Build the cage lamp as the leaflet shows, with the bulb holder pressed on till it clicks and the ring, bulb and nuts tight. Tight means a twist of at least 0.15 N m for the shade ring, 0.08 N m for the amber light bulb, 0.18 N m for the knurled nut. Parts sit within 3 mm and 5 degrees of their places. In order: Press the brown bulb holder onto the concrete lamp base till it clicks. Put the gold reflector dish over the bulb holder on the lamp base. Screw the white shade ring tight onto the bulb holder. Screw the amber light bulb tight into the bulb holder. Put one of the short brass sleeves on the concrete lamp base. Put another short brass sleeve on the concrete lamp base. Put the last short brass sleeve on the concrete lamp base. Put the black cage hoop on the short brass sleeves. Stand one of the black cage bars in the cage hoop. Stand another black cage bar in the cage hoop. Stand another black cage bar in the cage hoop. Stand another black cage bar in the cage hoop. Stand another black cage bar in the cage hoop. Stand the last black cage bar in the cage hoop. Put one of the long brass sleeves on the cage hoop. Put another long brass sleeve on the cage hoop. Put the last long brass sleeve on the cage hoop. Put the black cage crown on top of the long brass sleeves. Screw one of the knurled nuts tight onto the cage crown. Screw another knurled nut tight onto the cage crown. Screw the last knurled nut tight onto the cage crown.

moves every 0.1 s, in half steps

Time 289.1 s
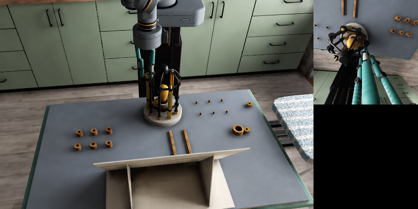C544 R489664463500600499460499408031e480542497

R498500500500392500500
R500500500500390500500
R502500500500390500500
R500500500500392500500
R498500500500392500500
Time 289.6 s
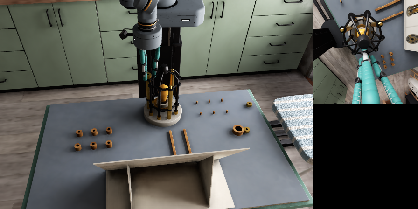C544 R489664464501600500558499418031e480543498

R500500500498392500500
R500500500498398500488
R500500500500436500500
R500500500500478500500
hold
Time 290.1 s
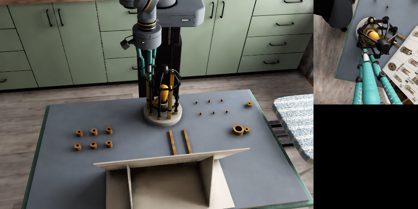C544 R489664464501600499597499474025e479543498

hold
hold
R500500500500508500494
R500502500500548500500
R500502500500592500500
